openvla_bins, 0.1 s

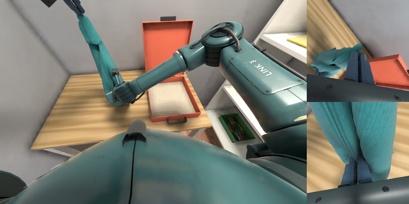R -196 -41 525, -50 -5 86, 77 -49 42, 5. L -227 -280 307, -11 -9 99, 70 -71 1, 3. Base. Camera 529, 0 -60 -80

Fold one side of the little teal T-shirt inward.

128 129 121 123 126 129 13 124 123 130 124 125 132 0 128 128 128
